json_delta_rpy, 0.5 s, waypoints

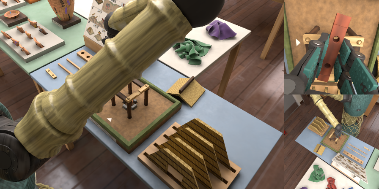R 596 -293 183, 0 1 -100, 72 -70 0, 20. Base. Camera -172 -583 877, 68 16 -72, 24 -97 0

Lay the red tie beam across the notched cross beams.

{"arm": {"position": {"x": -23.9, "y": -48.4, "z": -31.2}, "rotation": {"roll": 0.0, "pitch": 0.1, "yaw": 13.8}, "grip": 0.10}}
